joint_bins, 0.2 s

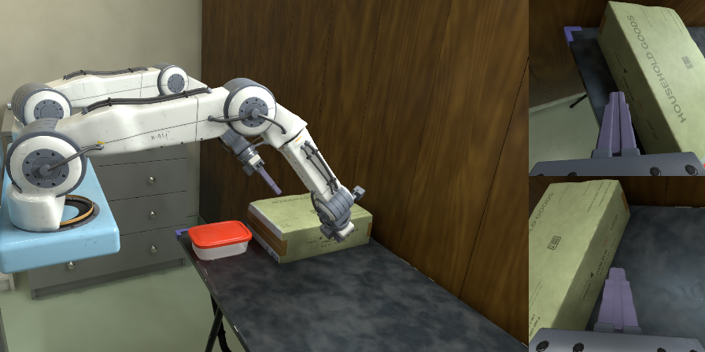R joints 8 70 72 81 33 93, 934 -151 92, 53 46 -71, 27 -89 -38, 0. L joints 13 75 60 70 43 102, 939 179 91, 48 -55 -69, -32 -84 44, 0. Torso joints 730. Camera 271 -882 616, 47 81 -35, 88 -48 7

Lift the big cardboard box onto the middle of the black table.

124 137 116 126 126 134 0 124 138 114 123 127 139 0 128
